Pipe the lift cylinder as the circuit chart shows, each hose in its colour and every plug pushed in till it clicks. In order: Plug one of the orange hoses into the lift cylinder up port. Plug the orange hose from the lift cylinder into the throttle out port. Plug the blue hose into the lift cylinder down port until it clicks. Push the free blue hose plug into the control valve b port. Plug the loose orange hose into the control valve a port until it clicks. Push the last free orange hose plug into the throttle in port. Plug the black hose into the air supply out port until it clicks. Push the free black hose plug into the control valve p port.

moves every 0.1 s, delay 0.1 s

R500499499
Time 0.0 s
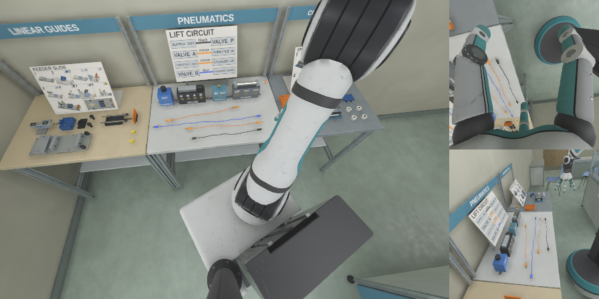C561 R581663377500600500415500448158t500410647i585472647m553573647r447573647l415472647e541535311

B503501496
B511503485
B522505471
B532507458
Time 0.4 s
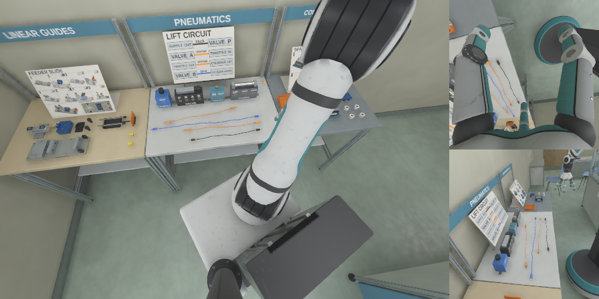C561 R581663377500600500415500448158t500410647i585472647m553573647r447573647l415472647e540535311

B540509447
B545510440
R499500500 B548510436
B548509436
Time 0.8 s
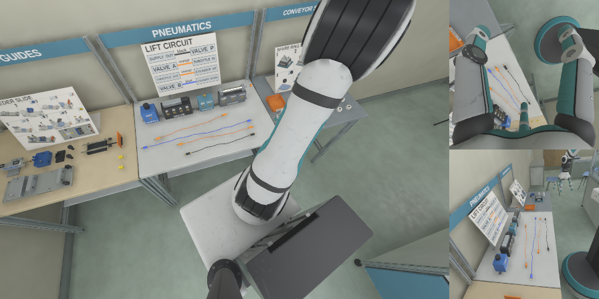C561 R581663377500600500415500448158t500410647i585472647m553573647r447573647l415472647e542535309

B545509439
B539508446
B532507456
B523505469
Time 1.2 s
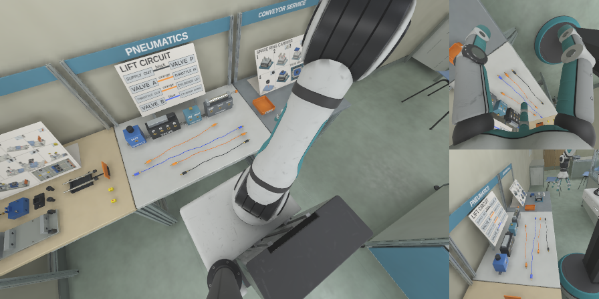C561 R581663377500600500415500448158t500410647i585472647m553573647r447573647l415472647e542535309

B512503484
hold
hold
hold
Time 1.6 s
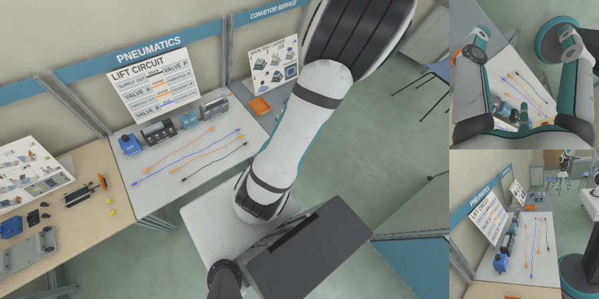C561 R582663376500600500415500448158t500410647i585472647m553573647r447573647l415472647e541535310

hold
hold
hold
hold
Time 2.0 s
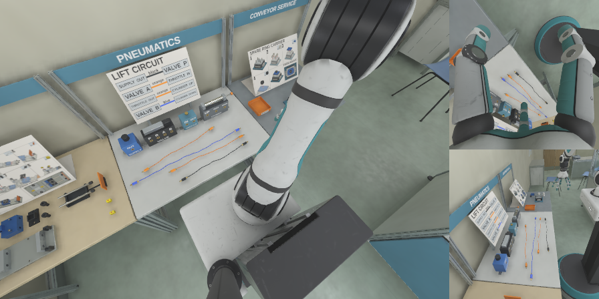C561 R581663377500600500415500448158t500410647i585472647m553573647r447573647l415472647e541535310

hold
Rt500502500i496502501m497496501r503496501l504502501
Rt500522506i483506505m490486505r510486505l517506505
Rt500528507i483506505m490486505r510486505l517505505
Rt500528506i483505504m489485504r511485504l517505504
Rt500528502i483505502m489485502r511485502l517505502
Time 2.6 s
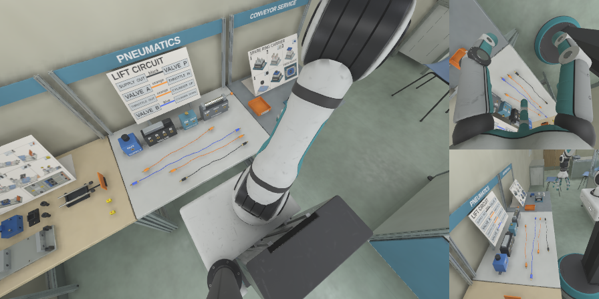C561 R581663377500600500415500448136t500428652i573476650m546563650r454563650l427476650e541535311

Rt500528500i483505502m489485502r511485502l517506502
Rt500528497i483506500m489485500r511485500l517506500
Rt500525495i483506500m489485500r511485500l517506500
Rt500519493i483506498m490486498r510486498l517505498
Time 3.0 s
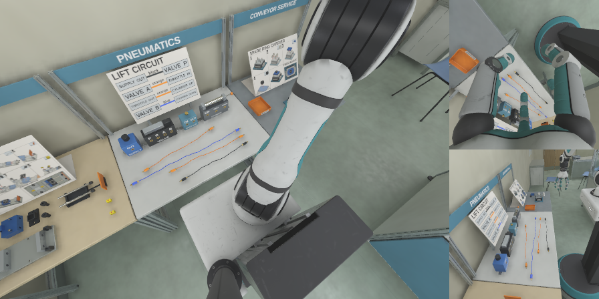C561 R581663377500600500415500448084t500463653i554482653m533545653r467545653l446483653e541535311

Ri483505497m490486497r510486497l517505497
Ri484505497m490486496r510486496l517505496
Ri486504497m490487496r510486495l515505496
Ri488504498m493490497r510487495l512504497
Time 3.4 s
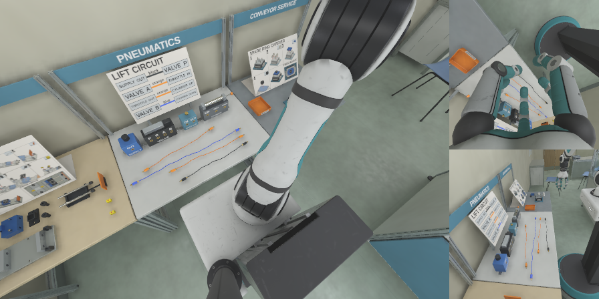C561 R581663377500600500415500448043t500481647i534489650m521528650r479528650l466489650e541535311

Ri488504497r509487493l508503498
Ri491503498m498497499r509487493
R499499499r509488492
Rr508489491
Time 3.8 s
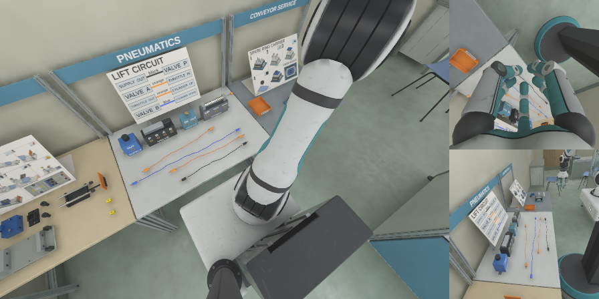C561 R581663377500600500415500448024t500482646i521493648m514519647r489515644l478493647e541535311

Rr508489490
R500499499r508490490
Rr507490489
Rr507491489
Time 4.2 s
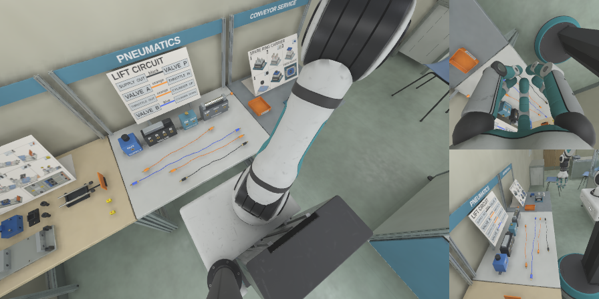C561 R581663377500600500415500448012t500482646i518494647m514519647r500499632l479493647e541535310

Rr506491488
Rr506492488e498503497
Rr505493487e497506496
R500498499r505493487e497507495
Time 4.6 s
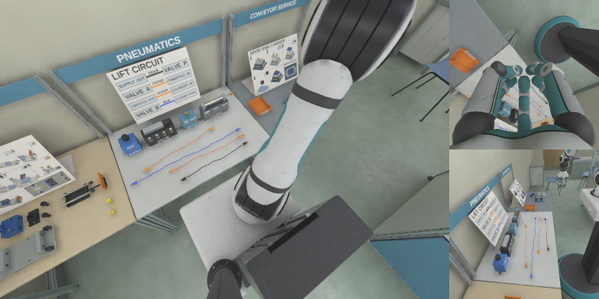C561 R581662377500600500415500448021t500482646i518494647m514519647r508489618l479493647e540534310

Rr503495489e496507494
Rr502497491e496509494
Rr501499493e496511493
Rr500500494e495513492
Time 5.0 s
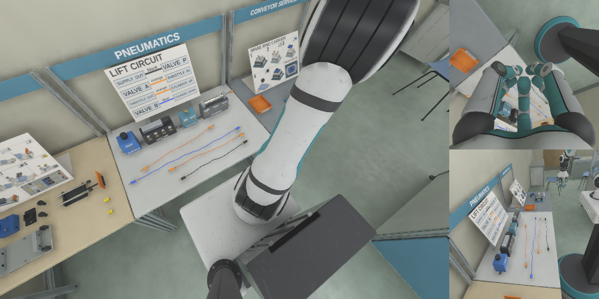C561 R581658377500600500415500448026t500482646i518494647m514519647r513483606l479493647e539534307

Rr500500495e495514492
Rr500501495e495515491
Rr500501495e495516491
R499499500r499501496e495517491
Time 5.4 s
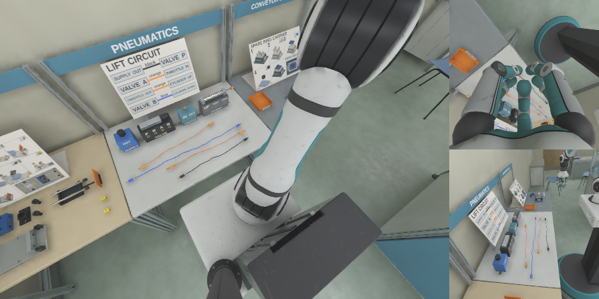C561 R581650377500600500415500448026t500482646i518494647m514519647r513482598l479493647e537532304

Rr499500497e495517492
Re495517492
Re495518492
Re496519493
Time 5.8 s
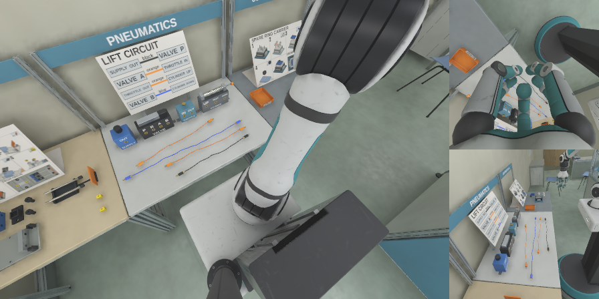C561 R581641377500600500415500448026t500482646i518494647m514519647r512483593l479493647e534531300

Re496519493
Re496519493
R500500499e496519494
Re497519494
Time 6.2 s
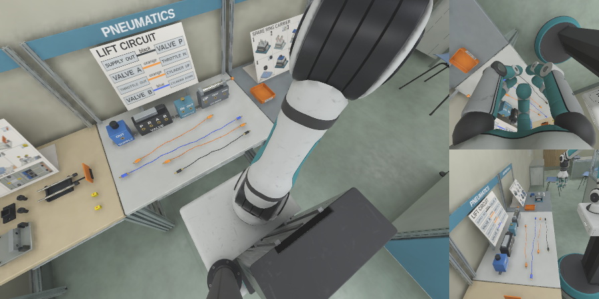C561 R581631377500600500415500448026t500482646i518494647m514519647r512483593l479493647e532530297

Re497519495
Re497519495
Re497519495
Re498517496
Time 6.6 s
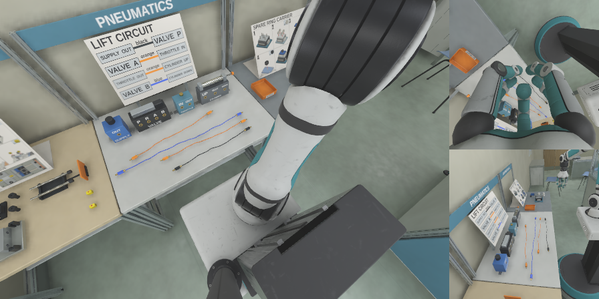C561 R581622377500600500415500448026t500482646i518494647m514519647r512483593l479493647e531529294

R500500500e498514497
Re499512498
Re499510499
hold
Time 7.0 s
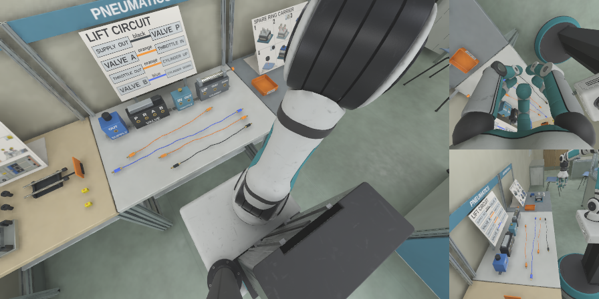C561 R581615377500600500415500448026t500482646i518494647m514519647r512483593l479493647e530529292

Re500505499
hold
hold
hold
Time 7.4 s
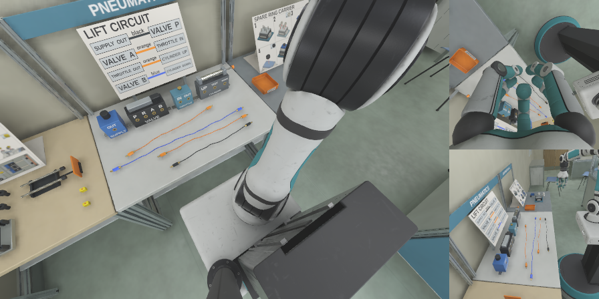C561 R581613377500600500415500448026t500482646i518494647m514519647r512483593l479493647e529529292

hold
R493503505500504501500
R485505512500508502500
R474508520501513502500
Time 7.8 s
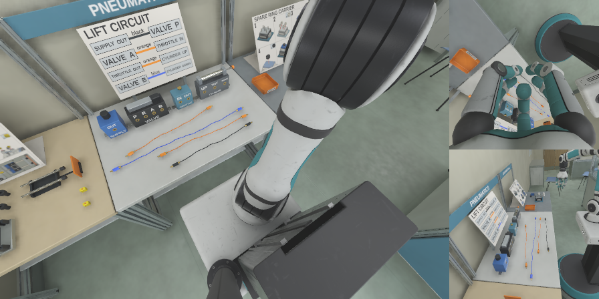C561 R580614378499600500414499450026t500482646i518494647m514519647r512483593l479493647e529529293

R465511528501518503500
R459512532501522505500
R456512534502523505500
R456513534503523504500
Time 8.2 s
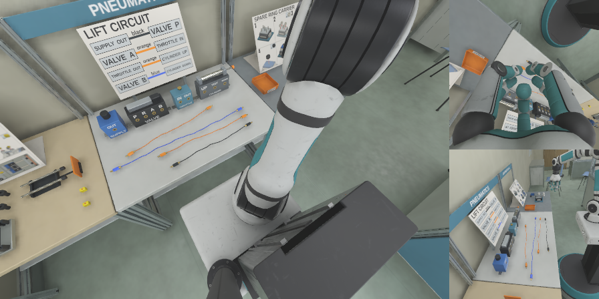C561 R563619391494600502403495478026t500482646i518494647m514519647r512483593l479493647e530530298

R456513534503523504500
R456513534504523505500
R456513534504523504500
R455513533504523504500
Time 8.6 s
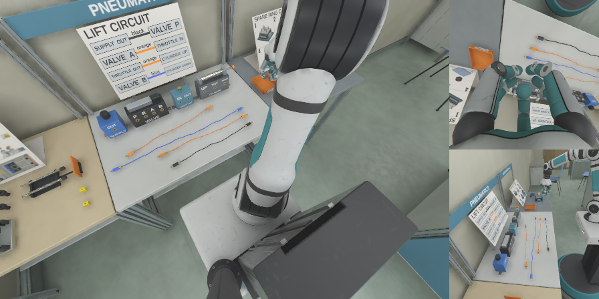C561 R545624405491599508401490509026t500482646i518494647m514519647r512483593l479493647e529531306

R455512534505524504500
R456512534505524503500
R456513533505523502500
R457513532505522502500
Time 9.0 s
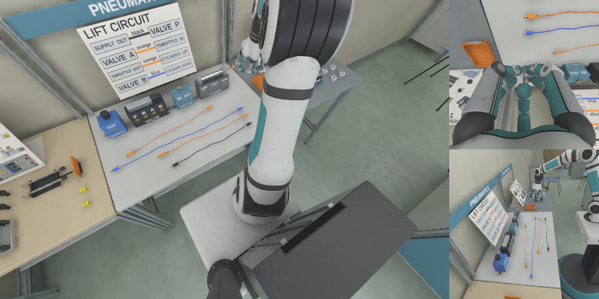C561 R523631423491598518413484547026t500482646i518494647m514519647r512483593l479493647e525534314

R461511530505520502500
R470508522505515501500
R481504514503510501500
R492501506502505501500
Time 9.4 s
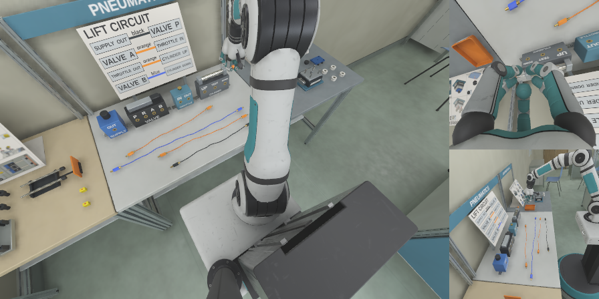C561 R508636435496596526429479567026t500482646i518494647m514519647r512483593l479493647e520538323

R499500501
hold
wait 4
R502499499
hold
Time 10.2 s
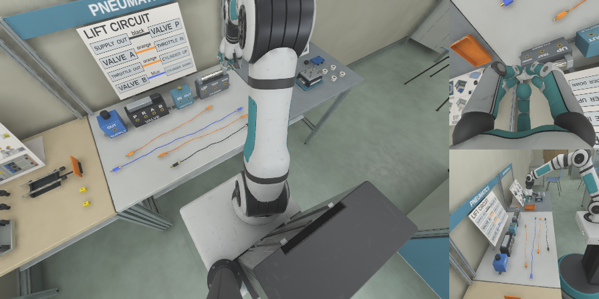C561 R506636436496596527431478569026t500482646i518494647m514519647r512483593l479493647e519539324

hold
hold
R497501497500504500500
R493504495499509500500
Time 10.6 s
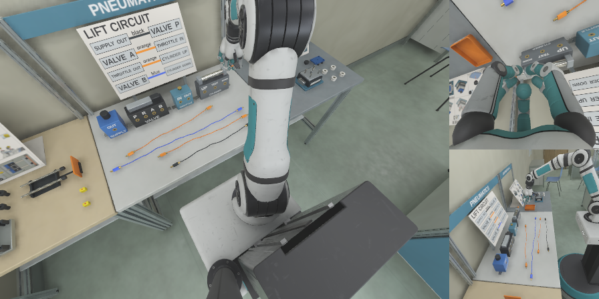C561 R506636436496596527431478569026t500482646i518494647m514519647r512483593l479493647e519539324

R486507493498515500500
R482510490497520500500
R479511488497523500500
R478512488496525500500
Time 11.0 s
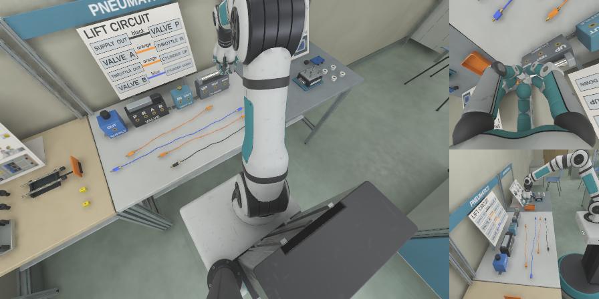C561 R501639433502597525447480583026t500482646i518494647m514519647r512483593l479493647e516540325

R478513489496525501500
R479514489497525502500
R479517489497525502500
R479521489497524502500
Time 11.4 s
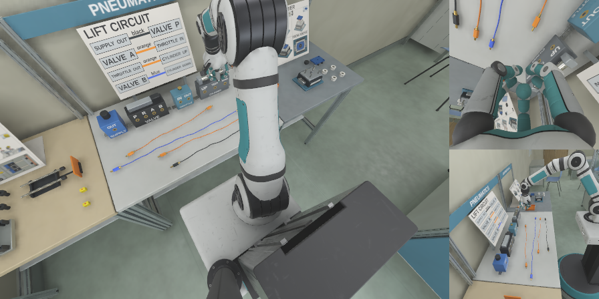C561 R490646427509598516488485598026t500482646i518494647m514519647r512483593l479493647e511542327

R482528491498521502500
R486532492498517502500
R492528494499511501500
R497519497500506501500
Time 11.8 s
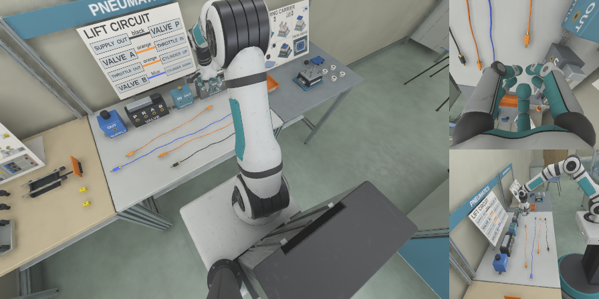C561 R483659424511599510517489598026t500482646i518494647m514519647r512483593l479493647e506547333

R500509498
hold
hold
hold
R499504499
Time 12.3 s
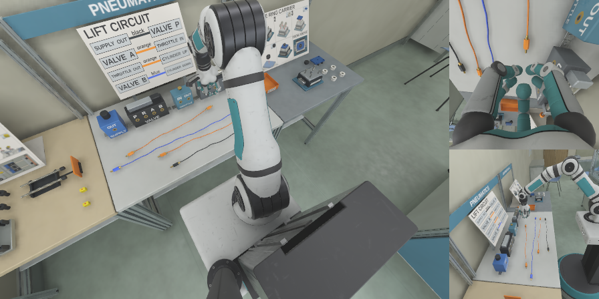C561 R482663423511599509521489597026t500482646i518494647m514519647r512483593l479493647e504548335

R496511498500501500500
R493521496
R491528495500502500500
R491531494
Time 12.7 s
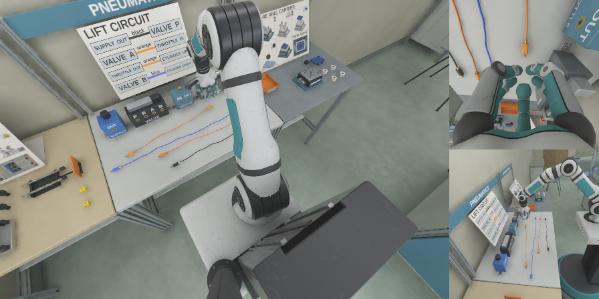C561 R480668423511599509522489597026t500482646i518494647m514519647r512483593l479493647e503550337

R492531494500502501500
R495529496
R497526497
R499521498
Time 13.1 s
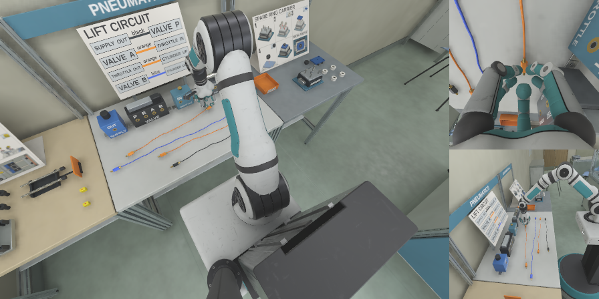C561 R476682420511599508525489596026t500482646i518494647m514519647r512483593l479493647e499556341

R500515499
R501509500
R501504500
R501502499500501500500
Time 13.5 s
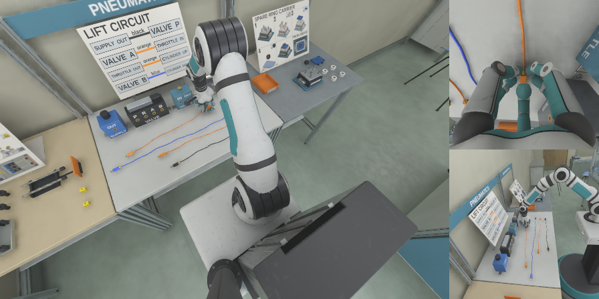C561 R476690420511599509525489596026t500482646i517494647m514519647r512483593l479493647e498560344

hold
Rt500500501
Ri502499501
Rm496494500l507502500
Ri502498501m494492498l509503498
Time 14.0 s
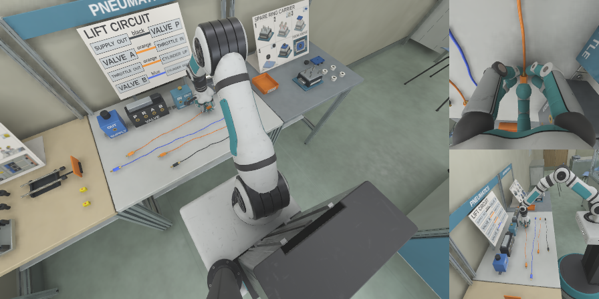C561 R476690420510599508525489596025t500483646i517495646m513519647r512483593l479493647e498560345

Rt500498500i503498501m494492497l510503497
Ri503497501m493490495l511504495
Rt500497500m493491495l511503495
Ri503497502m493491496l511503495
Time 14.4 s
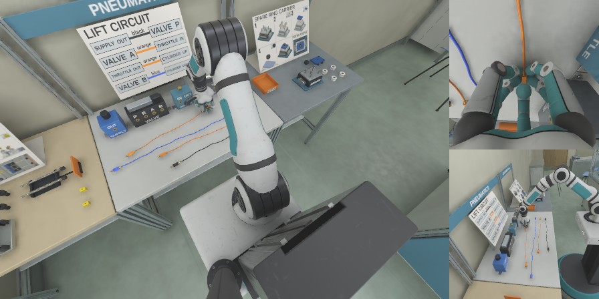C561 R476690420510599508525489596018t500482646i517494646m508510645r512483593l488496645e498560345

R501501499m493492495l511504495
hold
Rt500501501i500502501
Ri499503501
Rt500502500i499504500
Rt500503500i500504500
Rt500503499i501503499
R501501499t500503499i502501499
R501497499t500498500i501497500
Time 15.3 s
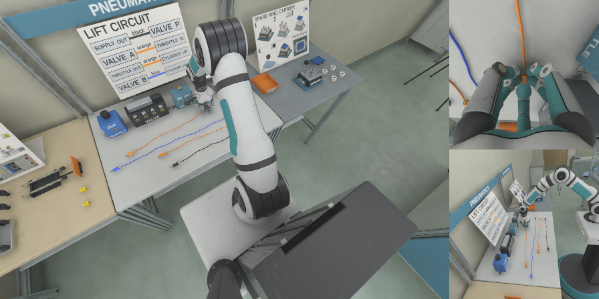C561 R476690420511599509525489596017t500483647i517496647m508509645r512483593l490495646e498560345

R501491499500499500500i500497500
R503481498500497500500t500497499
R504472496500494500500t500499500
R507470493500488500500
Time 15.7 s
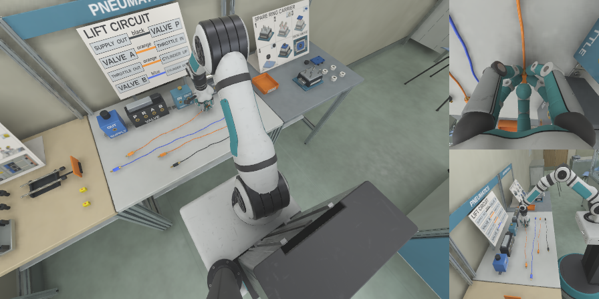C561 R476686420511599509523489597018t500481646i518495646m508508645r512483593l491495646e499558342

R509472492500482500500
R510477492500478500500
R510483493500476500500
R509490494500476500500
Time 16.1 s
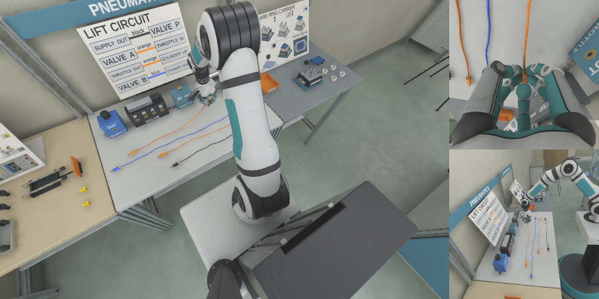C561 R479674417508599511498489599018t500481646i518495646m508508645r512483593l491495645e503549335

R508494496500476500500
R508495498500475500500
R507497498499475500500
R507498498500476500500
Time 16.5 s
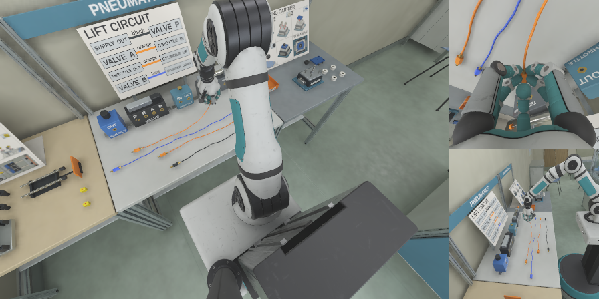C561 R483671416503599514461489591018t500481646i518495646m508508645r512483593l491495645e506545331

R507499500500476500500
R506500501500475500500
R504502502500475500500
R502505506500476500500
